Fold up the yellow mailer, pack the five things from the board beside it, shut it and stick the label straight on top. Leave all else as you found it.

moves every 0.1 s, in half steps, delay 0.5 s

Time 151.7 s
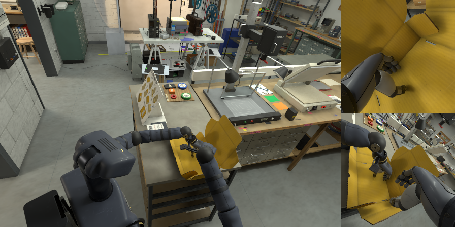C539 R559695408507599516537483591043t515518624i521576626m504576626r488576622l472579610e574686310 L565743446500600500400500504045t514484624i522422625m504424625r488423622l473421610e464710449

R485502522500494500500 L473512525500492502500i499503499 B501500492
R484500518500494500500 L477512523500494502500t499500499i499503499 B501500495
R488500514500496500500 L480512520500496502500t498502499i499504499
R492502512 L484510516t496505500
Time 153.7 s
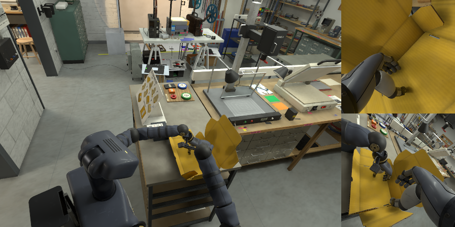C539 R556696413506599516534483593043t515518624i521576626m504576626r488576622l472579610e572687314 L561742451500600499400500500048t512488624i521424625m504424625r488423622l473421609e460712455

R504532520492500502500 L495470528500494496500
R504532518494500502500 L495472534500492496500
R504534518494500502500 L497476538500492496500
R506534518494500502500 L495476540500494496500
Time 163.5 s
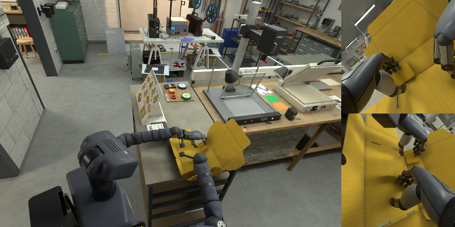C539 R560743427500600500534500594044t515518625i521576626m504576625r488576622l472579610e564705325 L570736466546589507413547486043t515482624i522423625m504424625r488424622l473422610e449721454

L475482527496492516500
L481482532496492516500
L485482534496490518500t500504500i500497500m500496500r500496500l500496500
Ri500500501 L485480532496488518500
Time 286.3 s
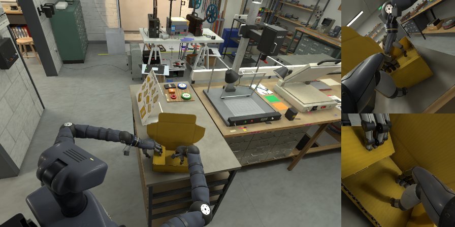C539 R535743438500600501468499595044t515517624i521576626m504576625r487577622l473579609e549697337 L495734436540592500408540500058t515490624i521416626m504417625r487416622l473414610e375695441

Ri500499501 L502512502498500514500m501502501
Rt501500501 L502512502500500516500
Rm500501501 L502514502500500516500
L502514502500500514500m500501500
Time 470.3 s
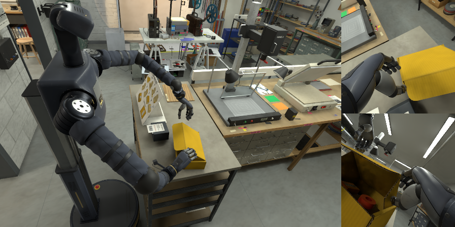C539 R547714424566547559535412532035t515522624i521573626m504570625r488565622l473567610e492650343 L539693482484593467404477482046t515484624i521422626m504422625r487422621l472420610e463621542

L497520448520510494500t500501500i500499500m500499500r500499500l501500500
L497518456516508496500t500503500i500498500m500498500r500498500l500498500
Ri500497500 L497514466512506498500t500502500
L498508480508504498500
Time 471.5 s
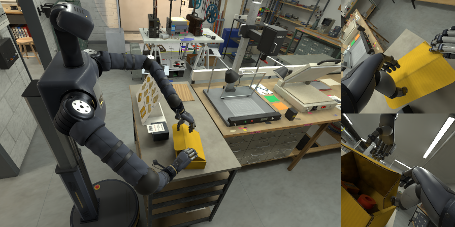C539 R547714424566547559535412532036t515522624i521573626m504573625r488573622l473575610e492650342 L538696458489599500401489494056t515489624i521418626m504417625r487417621l472415609e478622523

L496528502t500504500
Ri500496499 L498522502e500506496
R500498498 L498514502
R502496494 L498506500
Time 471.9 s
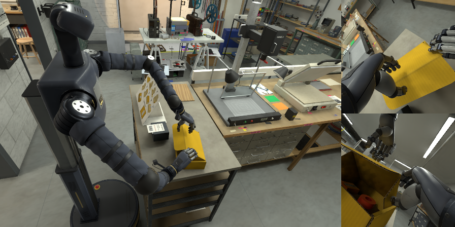C539 R547714424566547559535412532036t515522624i521573625m504573625r488573622l473575610e493650342 L538698457489599500401489494049t515484624i521420626m504419625r487418621l472416609e478623522

R502494486 L496506500500500496500
R501490478i499498500 L496506500500500490500t500499500i500501500m500501500r500501500
R501490470 L496506500502500486500t500496500i500502500l500502500
R501490464i500502500 L496506500502500484500t500491500i500504500m500502500r500503500l500504500
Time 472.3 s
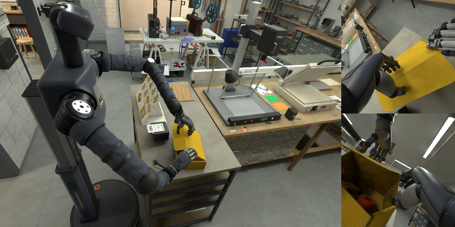C539 R547713424566547559535412532036t515522624i522572625m504573625r488573622l473575610e492650343 L538704457489599500401489494053t515487624i521419626m504419625r487418621l472416609e478625521

R501492464i500503500 L494510502501498478500t501486498i500507499m500504499r500503500l500503500
R499494466 L494514502501498470500t501479496i499511498m500506499r500504500l500503500
R497496476 L496516500501500466500t501487498i500506499r500506500l500506500e486530508
R500498484e502490494 L496516500503500464500t500497500i500502500m500502500
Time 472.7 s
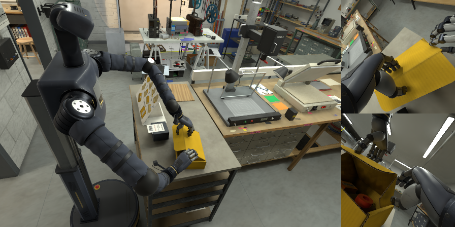C539 R547712421565547559535412532034t515522624i521569625m504573625r488573622l473575610e492648339 L538705457493600499400493494052t515487624i521419626m504419625r487419621l472416609e477627522

R502498492 L496518500503500462500t500502500
L496520500501500462500m500499500
L498518502501500464500t501499500i500499500
L500516502503500464500
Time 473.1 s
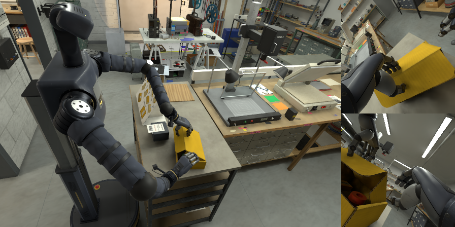C539 R547711413566547559535412532036t515522624i521572625m504573625r488573622l473575610e490646334 L537706457512599501401512493037t515477623i521425625m504423625r487422621l472421609e475632524

L502512500501500474500t501494500i500501500m500502500r500502500l500501500
L502508500500500488500i500502500m500503500r500503500l500502500
Li500502500l500502500
Lt501495500i500503500m500503500r500499500l500500499
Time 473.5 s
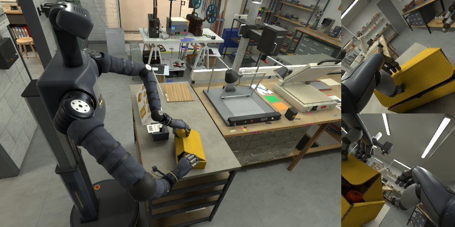C539 R547710411566547559534412532036t515522624i521572625m504573625r488573622l473575610e491645334 L536710457541591502409541494040t515480623i521426625m504424625r487427621l472425609e471641524

Lt501494499i500504500r500499500l500499500
Lt501493499i500504500m500503500
Lt501491499i500504500m500503500
Lt501496500i500502500m500502500r500506500l500506500
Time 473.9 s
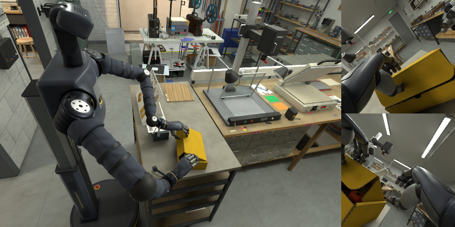C539 R547710411566547559535412532036t515522624i521572625m504573625r488573622l473575610e491645334 L537711457551586503414551494034t515476624i521428625m504426625r487429621l472427609e469645523

R502502500 Lt501495499i500503499m500502500l500507500
R502504502 Lm500502500r500506500l500506500
R502502502 Lr500501500
Lt501496500i500502500r500501500
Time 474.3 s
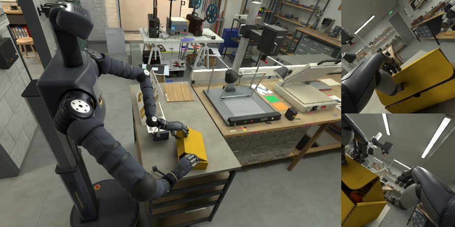C539 R547710411566547559535412532036t515522624i521572625m504573625r488573622l473575610e491645334 L537711457551586503414551494030t515474624i521430625m504429625r487428621l472426609e469645523

Lt501497500i500501500
Lt501498500
R498502500 Lt500499500i500500501m499500500
R488504504500504502500
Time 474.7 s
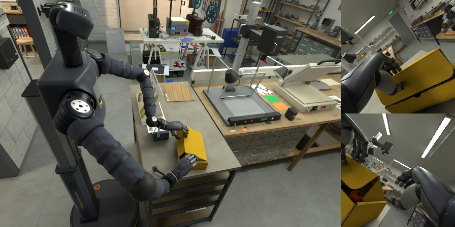C539 R547711412566547559535412532036t515522624i521572625m504573625r488573622l473575610e491645334 L537711457551586503414551494028t515475624i521431625m504431625r487433622l472433609e469645523

R476508509500508502500 Ll500501500
R464510515500510504500 Lm501501500
R454512517500512504500 Li500501499l500501500
R446512521500516504500
R443516523500518506500e486530510
R445516527502518506500
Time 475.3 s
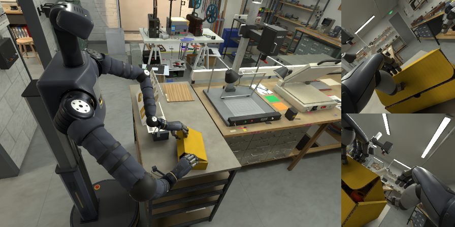C539 R545711412566548558536412532036t515522624i521572625m504573625r488573622l473575610e490646334 L537711457551586503414551494029t514475624i521431626m503431625r487433622l472433609e469645523

R449514531500518506500
R459516541500522508500
R469518551500524508500
R475520559500526508500e487550562 Lt501501500i500498500m500498500r500495500l500492500
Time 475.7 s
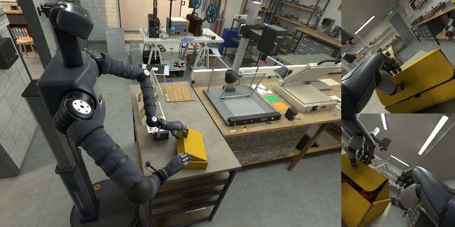C539 R535714416570550550542413528036t515522624i521572625m504573625r488573622l473575610e487651334 L537711457551586503414551494029t514476624i521432625m504431625r487433622l472434609e469645523

R479520558500526508500
R479520560502526508500
R483516558500524508500 Lt500501500i500499500m500499500
R497510550500516506500e489524562 Lt500501500
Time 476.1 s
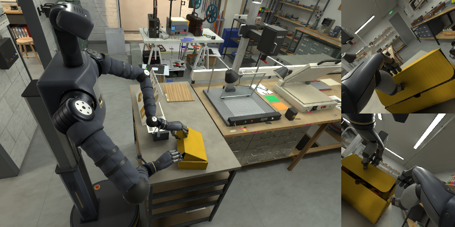C539 R524718425575554538551416519036t515522624i521572625m504573625r488573622l473575610e483661341 L537711457551586503414551494029t514476624i521432625m504431625r487433622l472434609e469645523

R513506542500508502500
R519502532
R519502522
R518502512
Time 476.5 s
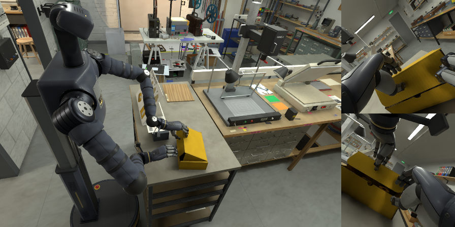C539 R520722435577558525558419509036t515522624i521572625m504573625r488573622l473575610e479671356 L537711457551586503414551494032t515477624i521430625m504429625r487428622l472427609e469645523

R516506504
R516506502
R516506500
R516506502500500502500
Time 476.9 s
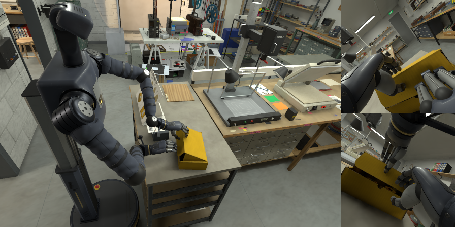C539 R522723444578559521560420505036t515522624i521572625m504573625r488573622l473575610e479672364 L537711457551586503414551494034t515478624i521429625m504429625r487428622l472427609e469645523

R516504502
R514504502
R514504502
Rm501501501
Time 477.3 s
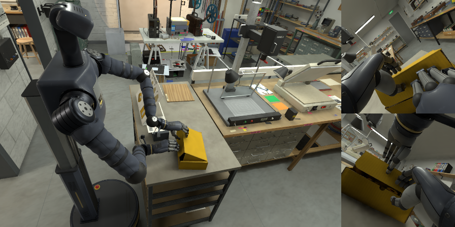C539 R526724445578559521559420505035t515522624i521572625m504572625r488572621l473575610e479672365 L537711457551586503414551494034t515478624i521429625m504429625r487428622l472427609e469645523

hold
hold
L500492500t500502500i500498500m500498500r500498500l500498500
R502500500m500502501 L502484502t500504500i500495500m500495500r500495500l500495500e508486504
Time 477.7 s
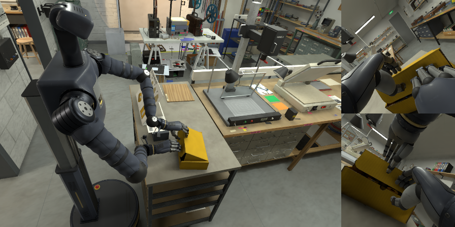C539 R528725445578560521560420505036t515522624i521572625m504572625r488573622l473575610e479672366 L537711457551586503414551494034t515478624i521429625m504429625r487428622l472427609e469645523

R502498500 L510484502500500506500t500505500i500494500m500494500r500494500l500494500
R502494500e506494502 L516488500500500514500i500496500m500497500r500497500
R502492500 L516496500498500518500t500507500i500494500m500494500r500494500l500494500
R502492502m499503501 L516504500498500520500t500504500i500497500m500497500r500497500l500497500
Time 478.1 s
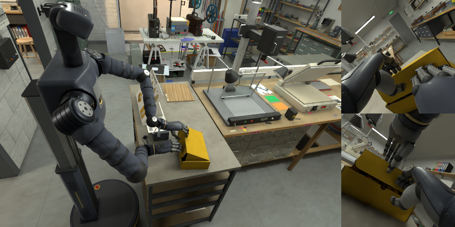C539 R529725445578560521560420505035t515522624i521572625m505571625r488573622l473575610e479672366 L537711457551586503414551494034t515478624i521429625m504429625r487428622l472426609e469645523

R504492502 L516512502498500520500t500508500i500492500m500492500r500492500l501495500
R504490500 L516514502498500518500
L512514502
Rm500503501 L506512500500500504500l500497500
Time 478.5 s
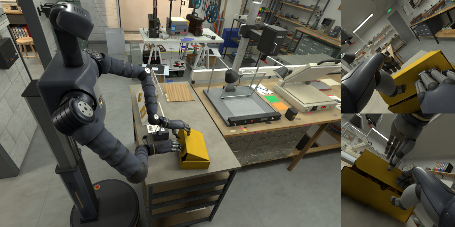C539 R529724445578560521560420505035t515522624i521572625m505571625r488573622l473575610e480671366 L539708457546589503411546494045t515483624i521423625m504423625r487423622l472420609e471640523

L502508498
Rm500504501 L502504500
R504500500
Ll499499500
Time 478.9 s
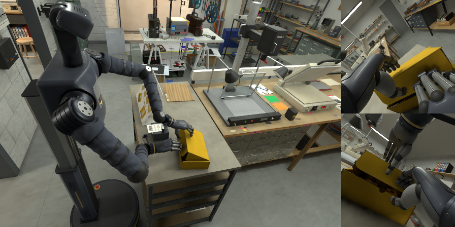C539 R529722445577560521560420505035t515522624i521572625m504572625r488573622l473575610e481671365 L542711458533594502406533494061t515491624i521415625m504415625r487414622l473414609e473639522

hold
hold
L502504498500502496500t500497500i500502500m500501500r500502500l500503500
L504506498500502494500t501491500i500505500m500502500r500504500l501506500
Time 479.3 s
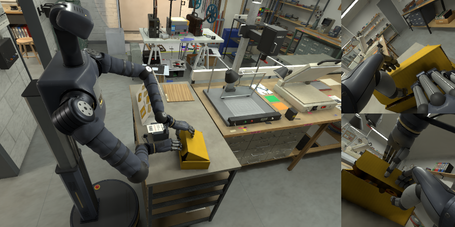C539 R529722445577560521560420505036t515522624i521572625m504572625r488573622l473575610e481671365 L542712457532595502406532494062t515492624i521414625m504414625r487414622l473411609e473639521

L502506500502500490500t500499500i500502500m500501500l500504500
L500506500502500486500t500493500i500504500m500502500r500505500l500504499
L500508500500500484500
Rm500501501 L502508500500500484500t501493500i500504500m500503500r500504500l500503500e496514494
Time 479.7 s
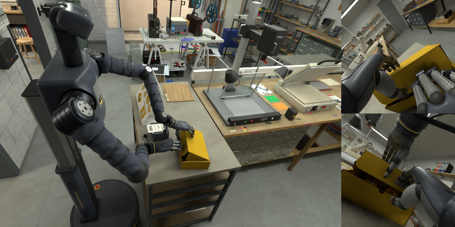C539 R529722445577560521560420505036t515522624i521572625m504573625r488573622l473575610e481671365 L542713457534594502406534495060t515491624i521415625m504415625r487415622l472414610e473640521

Rm500498500 L502508500502500484500
Rm500497499 L504506500502500484500
hold
L502502500500500496500
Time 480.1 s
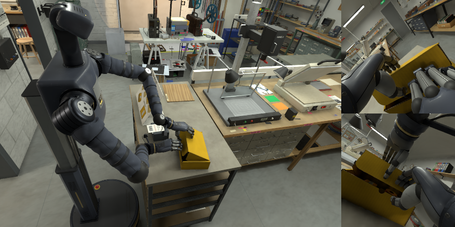C539 R529722445577560521560420505037t515522624i521572625m504575626r488573622l473575610e481671365 L543713457542591502409542495055t514488624i521418625m504416625r487420622l473418609e471643521

hold
hold
R496500488 Lt501493499i500504500m500503500r500503500l500503500
R491498476
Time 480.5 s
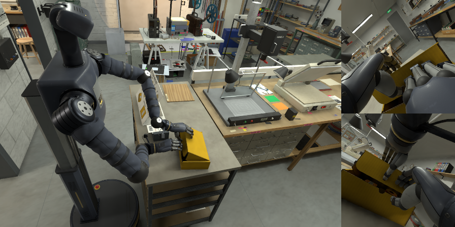C539 R529722445577560521560420505036t515522624i521572625m504573625r488573622l473575610e481671365 L543714457550587503414550495051t515486624i521420625m504418625r487422622l472420610e470645520

R489498464 L502504500500500498500r500502499
R485496458 L500506500500500496500m500501500
R481496452e499492460 L498508500500500494500
R481498450 L498510500500500492500
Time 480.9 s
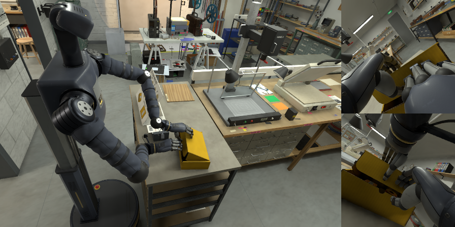C539 R529722443577560521560420506036t515522624i521572625m504573625r488573622l473575610e481671364 L543714457551586503414551495050t515485624i521421625m504420625r487423622l472422610e470645520

R485498454 L496514500500500492500
R485498460 L496516500502500490500
R487498466 L496516500502500490500t501493500i500505500m500503500l500502500
R489500472 L496518500500500490500
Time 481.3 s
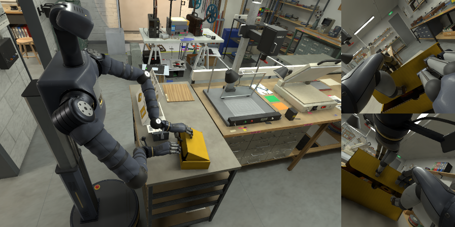C539 R526721435577560521560420505036t515522624i521572625m504573625r488573622l473575610e480669356 L543715457553585503415553495049t515485624i521421625m504420625r487423621l472423610e470647520

R493500478 L496518502500500490500
R498498486e504494492 L496518502500498490500t500492499
R500498492
L500506502500500498500m500502499
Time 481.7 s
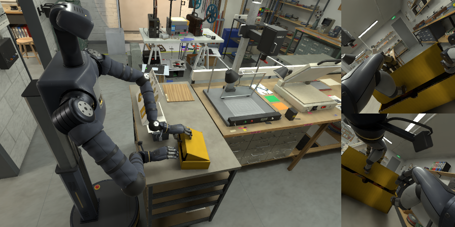C539 R522720426577560521560420505036t515522624i521572625m504573625r488573622l473575610e479668348 L542717457559580503420559496048t515484624i521421626m504421626r487423621l472424610e468650519

L502504502
Li499504499
hold
Lt501494500
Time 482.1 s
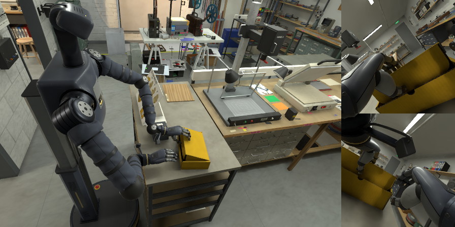C539 R521720423577560521560420505036t515522624i521572625m504573625r488573622l473575610e479666345 L541720457564577503423564495047t515484624i522422626m504421626r487423621l472425610e467654517

Lt501493500
R500500500
R500498498 L500500502500500504500t500493499
R502498496 L500500502500500506500
R502496494 L502500502500500506500
R502496494 L500500502500500508500t500494499
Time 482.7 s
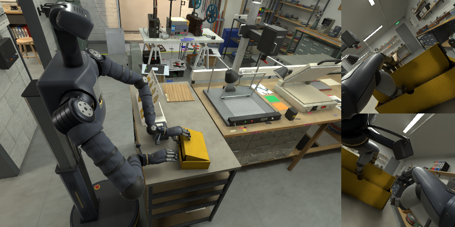C539 R521720423577560521560420505036t515522624i521572625m504573625r488573622l473575610e479666345 L541720457564577503423564496047t515484624i521422625m504421625r487423621l472425610e467654517

R502496494 L500500502500500508500t500493499r500500501
R504496494 L500500502500500508500e508488502
R504494494 L500500500498498510500t500495500i500504500
R502494494 L500502500498498510500t500499500i500501500m500501500r500500499
